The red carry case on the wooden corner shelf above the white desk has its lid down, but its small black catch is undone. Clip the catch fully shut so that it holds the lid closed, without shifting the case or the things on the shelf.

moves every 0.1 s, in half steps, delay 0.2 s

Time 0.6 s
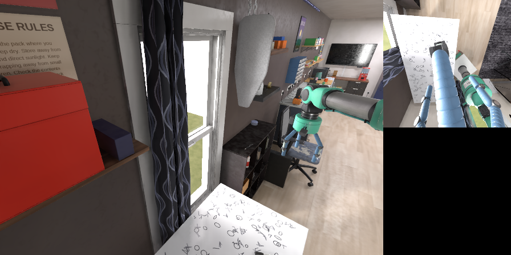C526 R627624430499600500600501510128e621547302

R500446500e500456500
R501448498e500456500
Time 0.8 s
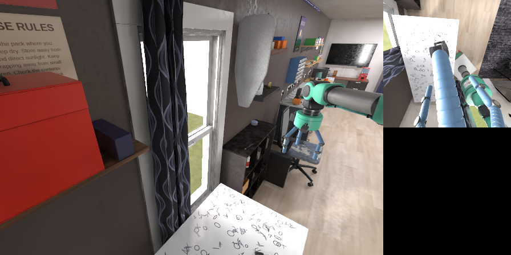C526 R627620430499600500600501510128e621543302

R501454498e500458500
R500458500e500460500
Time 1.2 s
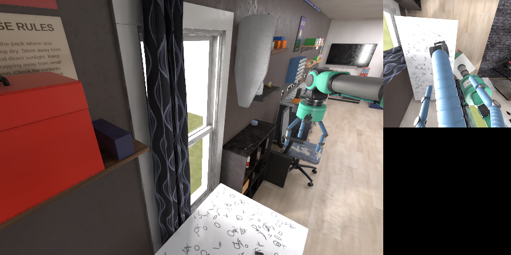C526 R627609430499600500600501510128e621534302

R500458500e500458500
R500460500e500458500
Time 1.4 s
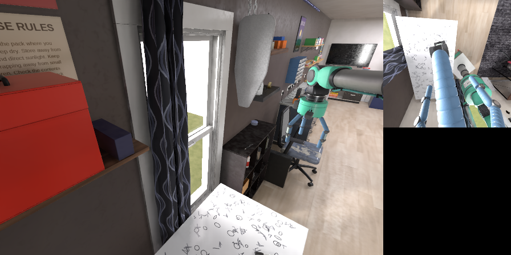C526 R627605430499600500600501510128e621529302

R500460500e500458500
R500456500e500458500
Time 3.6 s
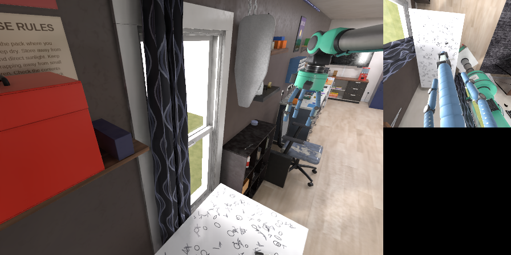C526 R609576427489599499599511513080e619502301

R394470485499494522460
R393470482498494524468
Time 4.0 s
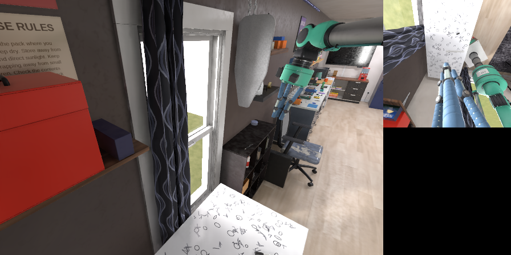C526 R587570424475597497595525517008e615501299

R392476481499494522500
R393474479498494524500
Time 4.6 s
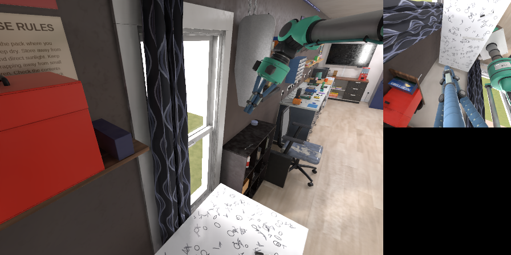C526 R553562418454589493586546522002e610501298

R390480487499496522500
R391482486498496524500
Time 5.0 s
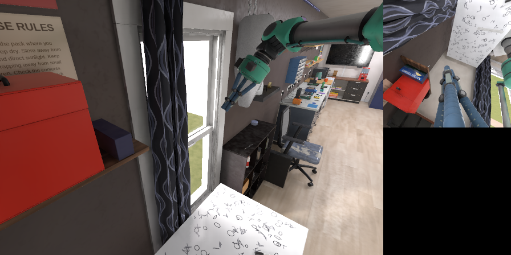C526 R529558415442581489577558525002e605502299

R390484480497494521500
R390484480498494524500
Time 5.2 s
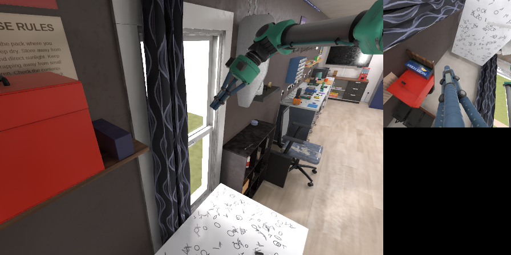C526 R518556413437576487572564526002e603502300

R386488483498494524500
R386490483498496524500
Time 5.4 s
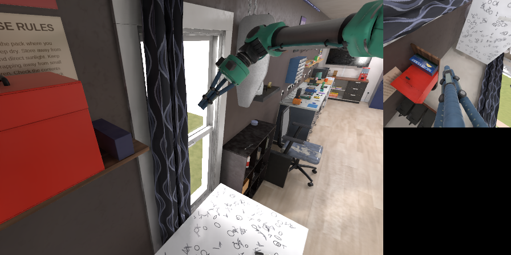C526 R506554411432571485567569527002e600503301

R391490483497496521500
R394488485499496522500
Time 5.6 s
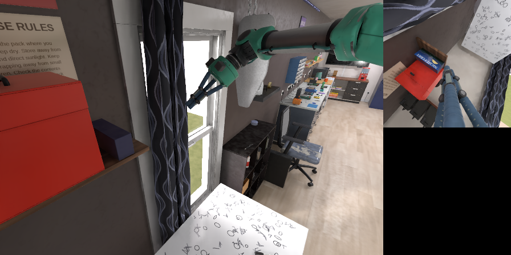C526 R494553409427566483560575528002e596505303

R392490484498494524500
R389494482498494524500
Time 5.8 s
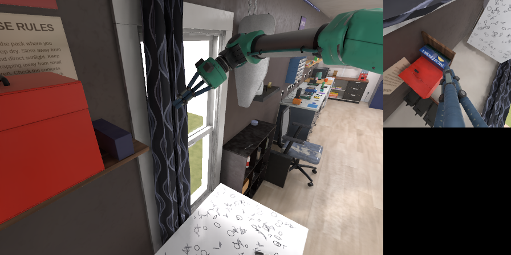C526 R483552407423560481554579529002e593506304

R390494480497496521500
R393494482497496521500
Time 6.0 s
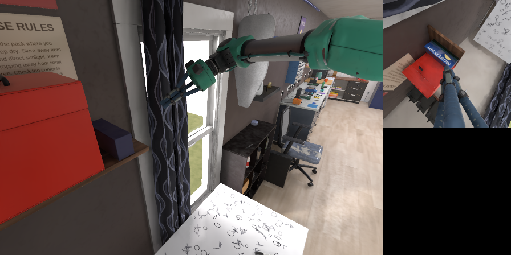C526 R471551405418554479547583529002e589508306

R403494485497496521500
R410498485498496520500
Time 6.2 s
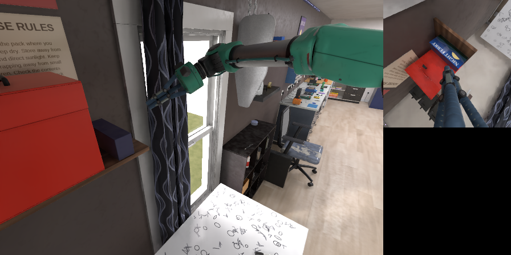C526 R459550403415548477541586529002e585511308

R424498488500498516500
R439500491499498513500
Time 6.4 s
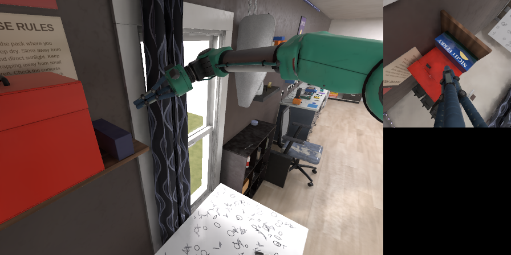C526 R449550402413542475534589529002e580513311

R457498495499498511500
R472498496
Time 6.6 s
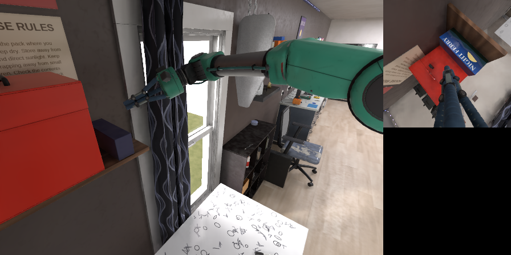C526 R442550400411538474530591530002e577515312

R488498498500500504500
hold
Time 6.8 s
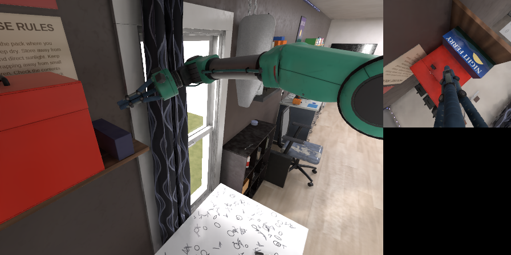C526 R437550400410535473527592529002e574517313

hold
hold
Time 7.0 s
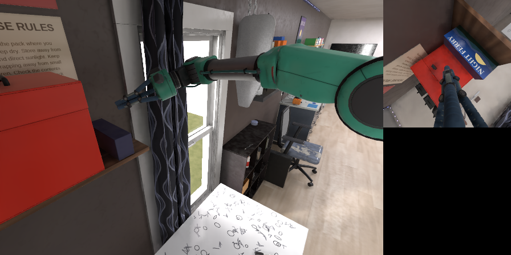C526 R436550400410534473525592530002e573518314

R486500497
R470502497
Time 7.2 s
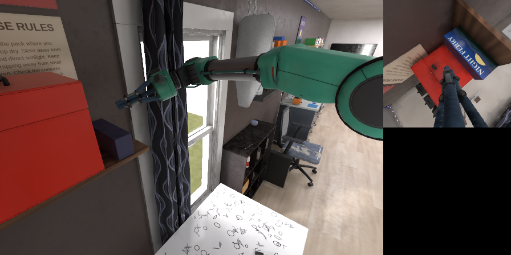C526 R437550400410533473525592530002e573518314

R448506494
R435508489500500500500
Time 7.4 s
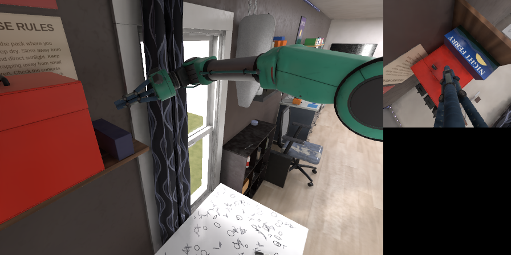C526 R435550400410534473525592530002e573518314

R433506486
R436502483
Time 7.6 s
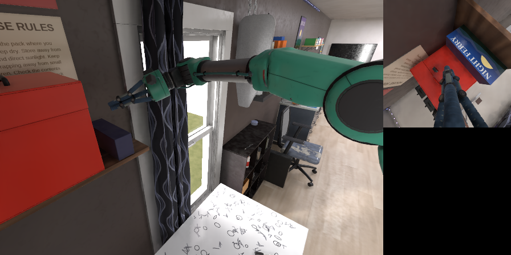C526 R429551399410534472526592530002e570520315

R449498485
R461494488
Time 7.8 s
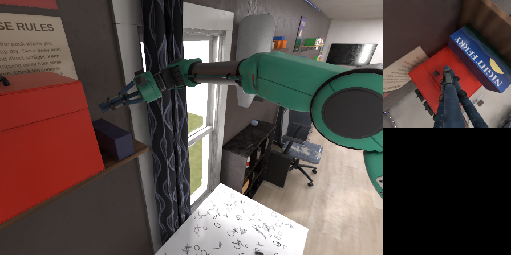C526 R421551397410534472526592530002e566522316

R472490489
R480486491
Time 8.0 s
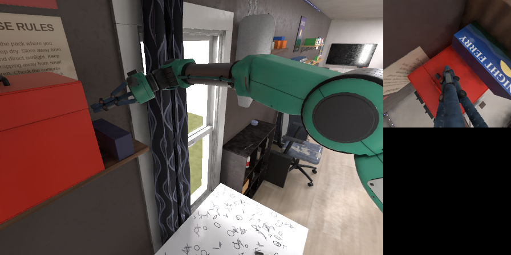C526 R416551396410534473526592530002e563524316

R489482494
R496478500
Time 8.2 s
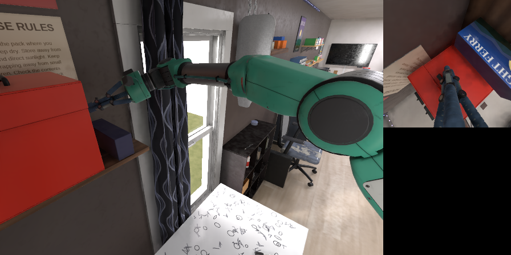C526 R413550395410534473526592530002e561525316

R497472501
R498470499500500500500
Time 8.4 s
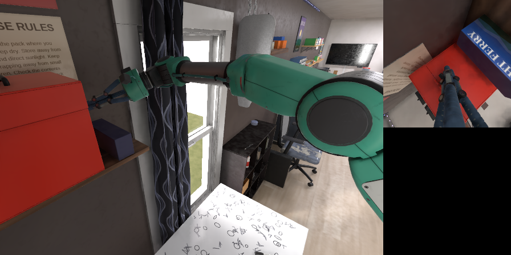C526 R412548394410534473526592530002e560525316

R497470496
R497470494
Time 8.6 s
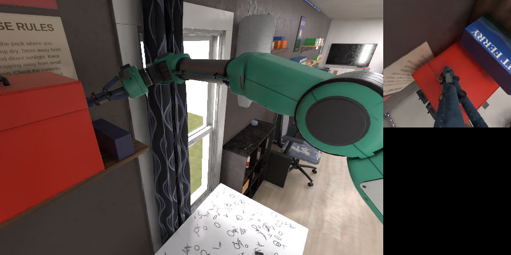C526 R412545395410534473526592530002e560525316

R493470492
R491474488
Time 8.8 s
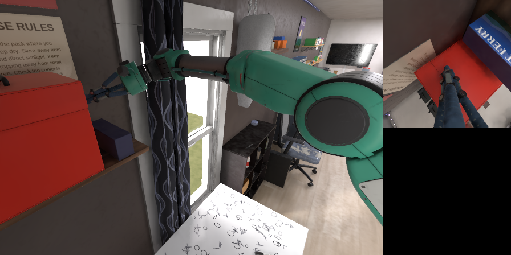C526 R412542394410534473526592530002e560525316

R488478484
R490482485
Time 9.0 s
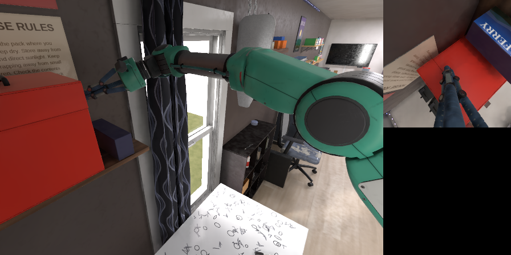C526 R411539393410534473526592530002e559525316

R491488488
R493494492
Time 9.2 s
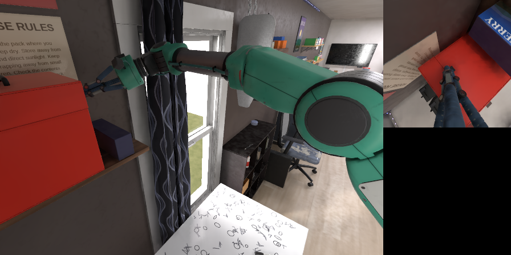C526 R410537391410534473526592530002e559525315

R497498494
R498500495
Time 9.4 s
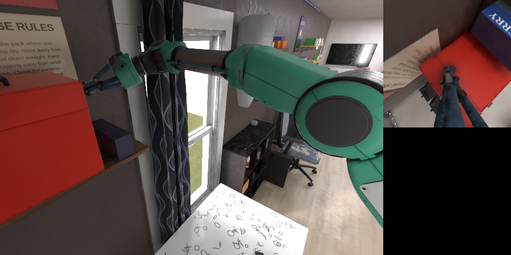C526 R409536390410534473526592530002e559525315

R497500496
hold
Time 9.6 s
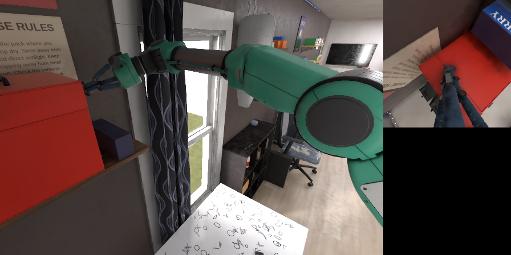C526 R408536390410534473526592530002e558524314

hold
hold
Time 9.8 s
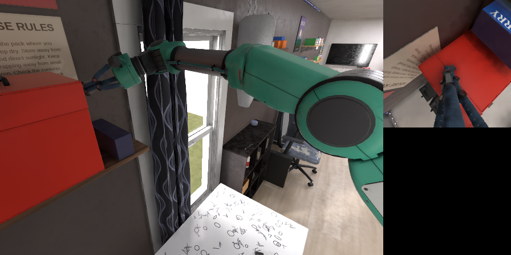C526 R408536390410534473526592530002e558524314

R511498509
R529496518500500500540
R553494529500500500540
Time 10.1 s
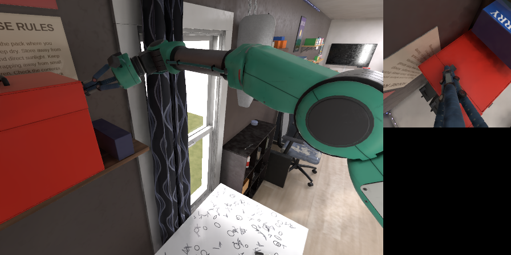C526 R408536390410534473526592530002e558524314

R573490533500500500540
R586486531500500500540
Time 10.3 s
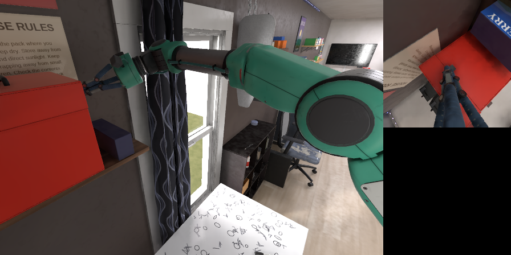C526 R411536391410534473526592530002e560524315

R592482528500500500540
R590480520501498498540
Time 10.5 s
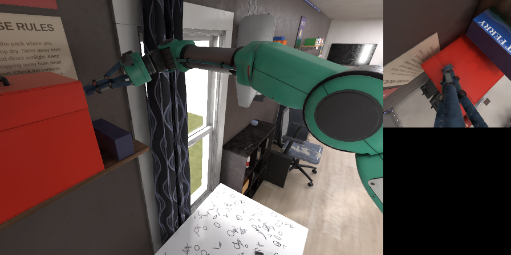C526 R418535395410534473525592530002e564522315

R582480509499498497540
R562486504499500497540
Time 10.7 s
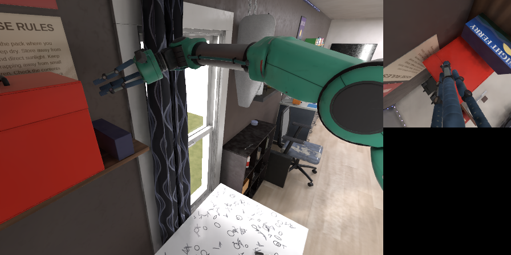C526 R428533398409533473525592530040e569519315

R543488501500500500540
R521494500500498500535
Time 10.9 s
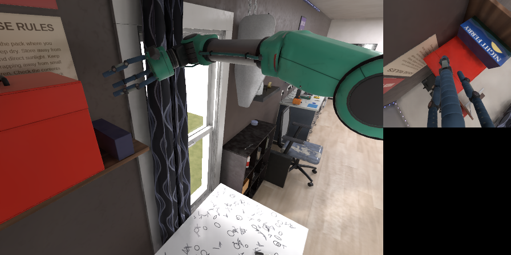C526 R437531400410534473525592529069e574517313

hold
hold
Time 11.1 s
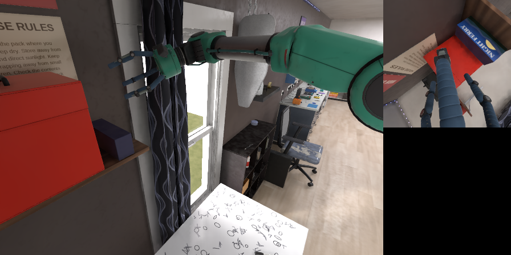C526 R442530400410533473525592529108e577515312

hold
hold
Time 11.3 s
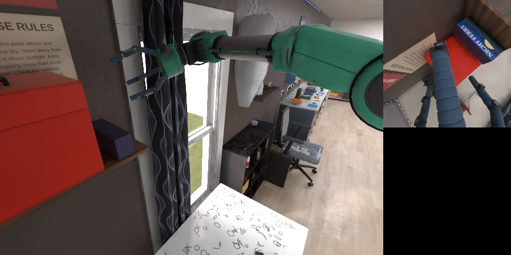C526 R443530400410533473525592529127e577515312

hold
R500500500
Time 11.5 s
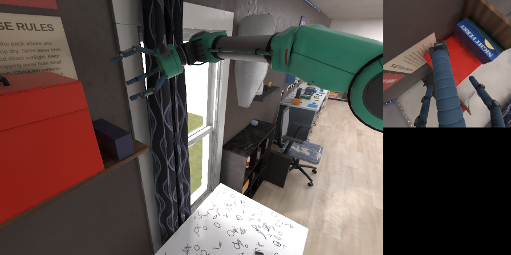C526 R443530400410534472525592530127e577515312

hold
hold
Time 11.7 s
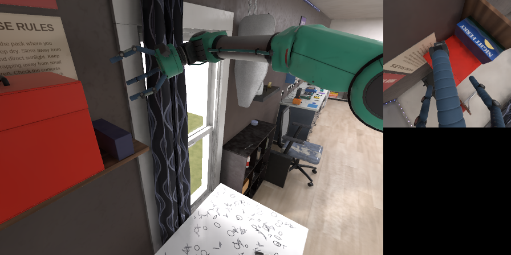C526 R442530400410534472525592529127e577515312

hold
hold
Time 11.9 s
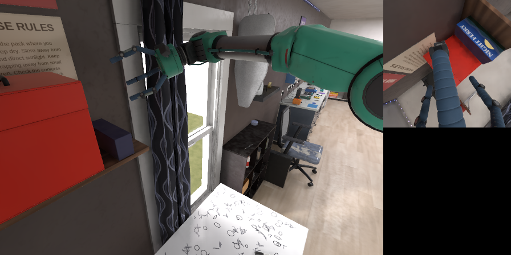C526 R443530400410534472525592530127e577515312

hold
hold
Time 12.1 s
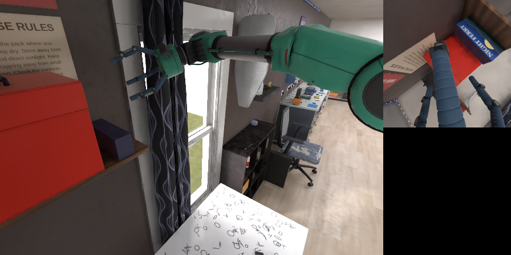C526 R443530400410534472525592530127e577515312

hold
hold
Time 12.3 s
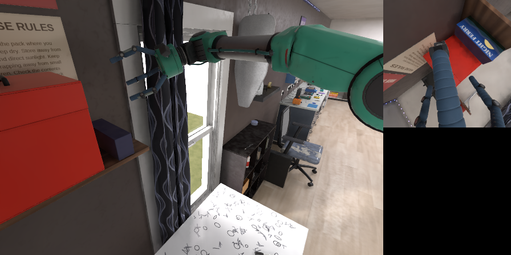C526 R443530400410534472525592530127e577515312

done
